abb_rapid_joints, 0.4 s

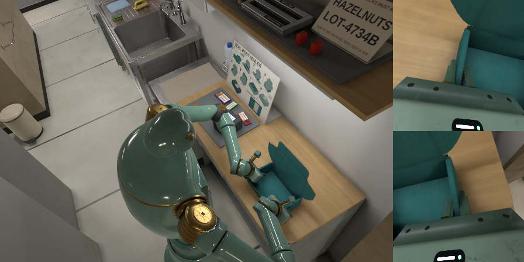R joints 65 53 -99 125 38 -79 108, 439 -198 22, 61 7 -79, 11 -99 0, 9. L joints 69 12 -103 108 63 -115 147, 423 9 20, 59 6 -81, 11 -99 0, 14. Torso joints 367. Base. Camera 71 -570 1212, 10 63 -77, 93 -34 -16
T_ROB_R: MoveAbsJ [65.4,53.5,-99.2,125.4,37.8,-79.0,107.9], vmax, fine, tool0;
T_ROB_R: g_MoveTo 8.9;
T_ROB_L: MoveAbsJ [68.9,12.0,-102.5,107.9,62.8,-114.6,146.6], vmax, fine, tool0;
T_ROB_L: g_MoveTo 13.9;
Set_torso [367.3];
Set_base [0.0,0.0,0.0];

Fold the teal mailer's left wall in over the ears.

T_ROB_R: MoveAbsJ [65.4,53.3,-99.2,125.2,37.5,-78.8,107.8], vmax, fine, tool0;
T_ROB_R: g_MoveTo 0.5;
T_ROB_L: MoveAbsJ [69.2,11.6,-104.2,108.1,61.2,-115.0,148.0], vmax, fine, tool0;
T_ROB_L: g_MoveTo 28.9;
Set_base [-0.1,0.0,0.0];
